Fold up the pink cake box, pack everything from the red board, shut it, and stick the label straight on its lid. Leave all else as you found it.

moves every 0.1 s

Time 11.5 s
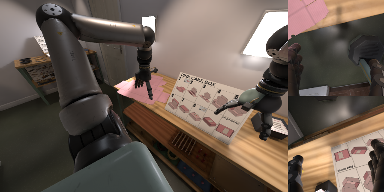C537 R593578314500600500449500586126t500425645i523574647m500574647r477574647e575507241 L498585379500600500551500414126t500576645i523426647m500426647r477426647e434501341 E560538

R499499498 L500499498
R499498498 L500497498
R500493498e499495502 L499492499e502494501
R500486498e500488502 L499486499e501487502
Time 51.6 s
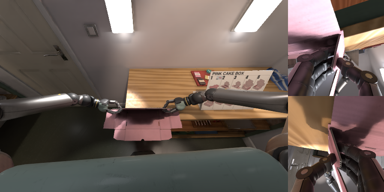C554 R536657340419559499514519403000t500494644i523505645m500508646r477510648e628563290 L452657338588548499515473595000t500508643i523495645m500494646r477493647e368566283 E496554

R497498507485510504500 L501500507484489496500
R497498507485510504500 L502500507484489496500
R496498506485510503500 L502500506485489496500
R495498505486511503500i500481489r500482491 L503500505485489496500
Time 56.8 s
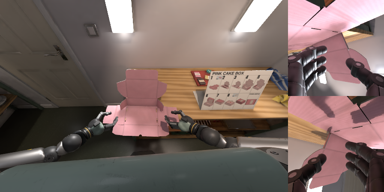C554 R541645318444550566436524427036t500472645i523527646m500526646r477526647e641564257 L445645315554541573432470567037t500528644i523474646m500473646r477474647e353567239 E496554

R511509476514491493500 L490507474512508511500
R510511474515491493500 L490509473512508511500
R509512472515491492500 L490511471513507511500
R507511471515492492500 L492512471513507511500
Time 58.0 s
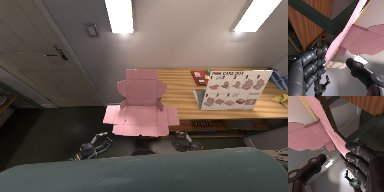C554 R548659291434530569482583447036t500472645i523527646m500526646r477526647e638578256 L439660289563528572482415550037t500528644i523474646m500473646r477474647e355575237 E496554

R497511491514493491500 L502511494513508509500
R497512493514493491500 L504511495513508509500
R495513494515492491500 L505510496514508508500
R493512496515492492500 L506509497514508508500
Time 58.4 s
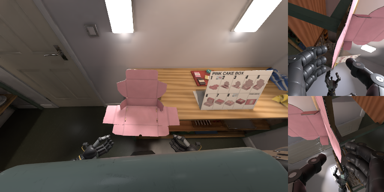C554 R546664287429523566501595468036t500472645i523527646m500526646r477526647e635585256 L441666286569522569501405530037t500528644i523474646m500473646r477474647e357581239 E496554

R492512498515492492500e492516499 L507509500514509508500
R490511502515493492500 L510508504513509508500
R484508512511495494500 L514506515510506506500
R480504523507496497500 L518504526506503503500
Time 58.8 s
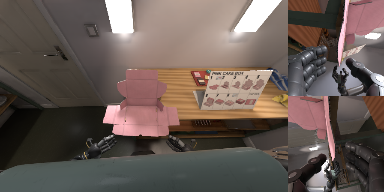C554 R540669291425517564512598487036t500472645i523527646m500526646r477526647e631592258 L446669291575518564512402512037t500528644i523474646m500473646r477474647e360587242 E496554

R482501526503498498500 L517502528
R485500523 L514500523
R491499512500500500500 L507499512500500501500
L503499503
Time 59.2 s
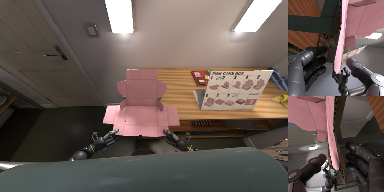C554 R534669298424517563513599489036t500472645i523527646m500526646r477526647e629594261 L451669299575518564513402511037t500528644i523474646m500473646r477474647e362590246 E496554

hold
hold
hold
hold
R501500501
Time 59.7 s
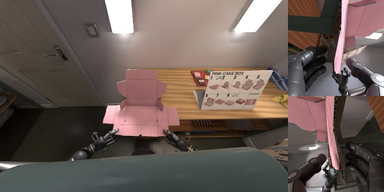C554 R535669298424517563513599489036t500472645i523527646m500526646r477526647e629594261 L451669299575518564514402511037t500528644i523474646m500473646r477474647e362590246 E496554

R501501501
hold
hold
hold
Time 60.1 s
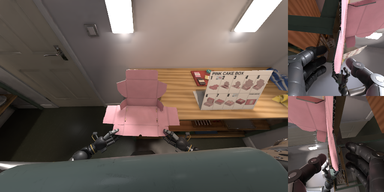C554 R535669299424517563513599489036t500472645i523527646m500526646r477526647e629594262 L451669299575518564514402511037t500528644i523474646m500473646r477474647e362590246 E496554

R496499496500502500500t500503500i500498500m500497500r500497500 L496499501500502500500t500498500i500502500m500503500r500503500
R494498494500503500500t500504500i500496500m500495500r500495500 L493498503500503500500t500496500i500504500m500505500r500505500
R496498496t500504500r500495500 L495499502500502500500
R499499499500501500500t500504500i500496500m500495500r500495500 Lt500496500i500504500m500505500r500505500
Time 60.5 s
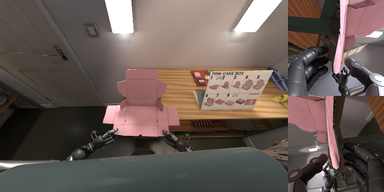C554 R533669298426517565513599489030t500475645i523524646m500523646r477523647e628596261 L449669300577518562514402511031t500526644i523477646m500477646r477478647e361588247 E496554

Rt500504500i500496500m500495500r500495500 Lt500496500i500504500m500505500r500505500
Rt500504500i500496500m500495500r500495500 Lt500496500m500505500r500505500
Rt500504500i500496500m500495500r500495500 Lt500496500i500504500m500505500r500505500
Rt500504500i500496500m500495500r500495500 L500499499t500496500m500505500r500505500
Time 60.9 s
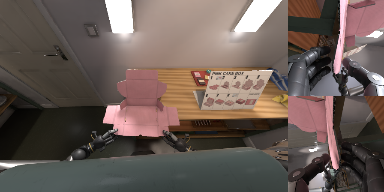C554 R533669298426517565513598488019t500480645i523519646m500516646r477516647e628596261 L449669300577518562514402511020t500521644i523482646m500483646r477484647e361588247 E496554

Rt500504500i500496500m500495500r500495500 Li500504500m500505500r500505500
R500499499499500500500t500504500i500496500m500495500r500495500 L500499499499500500500t500496501i500504501m500505500r500505500
R502496500493500502500t500504500i500496500m500495500r500495500 L503496499492500498500m500505500r500505500
R505493501485500503500t500504500i500496500m500495500r500495500 L505493499485499497500t500496500i500504500m500505500r500505500e493484502
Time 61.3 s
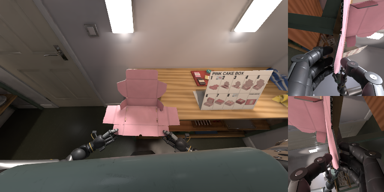C554 R534668298426521564511598481009t500484645i523514646m500511647r477511647e629594261 L450668300577521560512403519010t500517645i523486647m500489647r477489647e360586247 E496554

R506492502482500504500t500504500i500496500m500495500r500494500 L506491499482498497500t500495500i500506500m500505500r500505500
R506492502481500504500t500504501i500496501m500495500r500494500 L505491500481498497500t500495500m500505500r500505500
R505492502482500504500t500504501i500496501m500495500 L505492500482499497500t500495500i500505500m500505500r500505500
R505492503482500503500t500499500i500495500m500497500r500499499 L505492500482498497500t500501500i500506500r500500499
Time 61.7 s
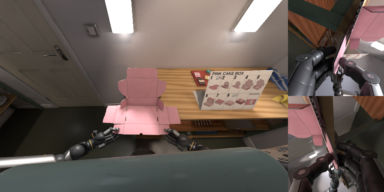C554 R536665299425533557505589455001t500486646i523510647m500506647r477508648e635582261 L452665300576534555507411545002t500514645i523491647m500494647r477492648e357578246 E496554

R505493503481500503500i500494500 L505492501481498497500t500494498i500503499m500502499r500505498
R505492504481500503500t500509496i500496498m500496498r500493497 L506492501481498498500t500482491i500508496m500508496r500511495
R506492505481500503500t500522490i500492495m500490495r500486494 L506492501481498498500t500471483i500513493m500513493r500519491
R506493505481501502500t500532482i500487492m500485492r500480491 L505492502481498498500t500469481i500513493m500516492r500521490
